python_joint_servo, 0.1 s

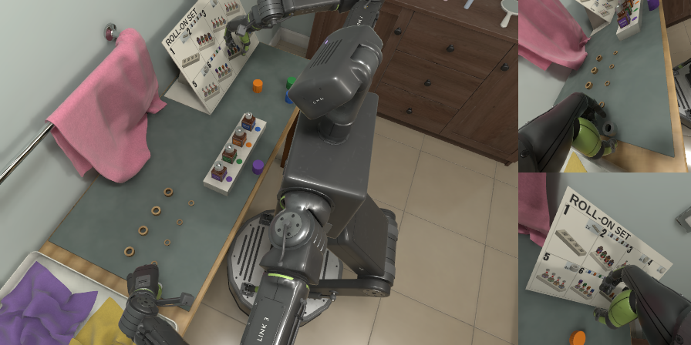R joints 58 105 -54 134 -113 69 -117, 351 -425 983, 0 0 -100, 91 -42 0, 33, tips 15 23 124, 23 71 125, 6 71 125, -10 41 66, -21 39 60. L joints 59 88 -84 112 111 -40 -55, 357 335 813, 1 1 -100, -47 88 0, 28, tips 15 -17 124, 15 -76 125, 6 -43 74, -10 -41 66, -21 -39 59. Torso joints 382. Base. Camera 95 491 1836, 7 -49 -87, -97 -25 6
right.servo_j([1.008, 1.836, -0.936, 2.334, -1.969, 1.199, -2.046])
right.gripper.move(0.033)
right.move_thumb(0.015, 0.023, 0.124)
right.move_index(0.023, 0.071, 0.125)
right.move_middle(0.006, 0.071, 0.125)
right.move_ring(-0.010, 0.041, 0.066)
right.move_little(-0.021, 0.039, 0.060)
left.servo_j([1.024, 1.532, -1.460, 1.957, 1.931, -0.697, -0.966])
left.gripper.move(0.028)
left.move_thumb(0.015, -0.017, 0.124)
left.move_index(0.015, -0.076, 0.125)
left.move_middle(0.006, -0.043, 0.074)
left.move_ring(-0.010, -0.041, 0.066)
left.move_little(-0.021, -0.039, 0.059)
torso.move(0.382)
base.move(0.000, 0.000, 0.000)

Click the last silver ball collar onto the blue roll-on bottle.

right.move_index(0.024, 0.070, 0.125)
right.move_middle(0.006, 0.071, 0.126)
right.move_ring(-0.010, 0.041, 0.065)
right.move_little(-0.021, 0.039, 0.059)
left.servo_j([1.019, 1.528, -1.463, 1.951, 1.936, -0.694, -0.980])
left.move_ring(-0.010, -0.041, 0.065)
left.move_little(-0.021, -0.039, 0.058)
